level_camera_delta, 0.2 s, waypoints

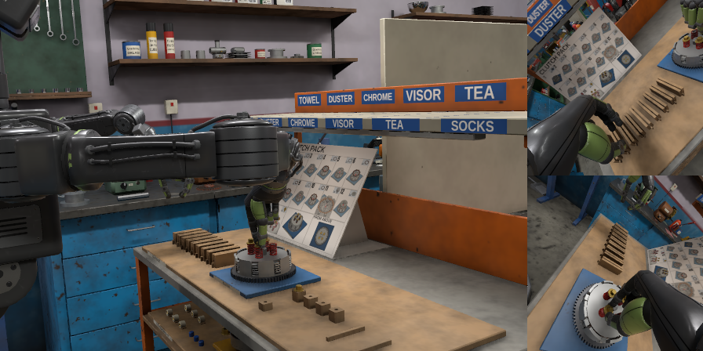R -23 291 1121, 0 100 0, -34 0 94, 2, tips 15 34 124, 16 59 125, 7 44 74, -10 40 66, -22 39 59. L -242 227 1397, -1 100 -2, -97 -2 -26, 21, tips 15 -29 125, 24 -65 126, 6 -64 125, -10 -41 66, -21 -39 59. Base. Camera 398, -1 14 99, 100 5 0

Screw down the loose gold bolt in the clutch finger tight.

R500501501500504500498t500499500i500495500m500500500r500500500l500500500 L500500500500500500500t500500500i500501500m500500500r500500500l500500500 B500500499
